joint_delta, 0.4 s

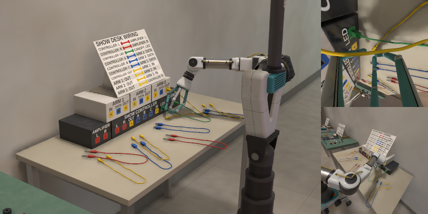R joints 68 58 -69 86 99 -65 -146, 672 -313 48, 23 48 -85, -96 27 -10, 20, tips 0 -35 199, 6 3 200, -6 3 200. Torso joints 352. Base. Camera -625 1613 940, 54 -76 -35, -81 -58 1

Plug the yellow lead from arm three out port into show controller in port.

R479488494486484521496499t500500499i500500500m500500499 B500500500
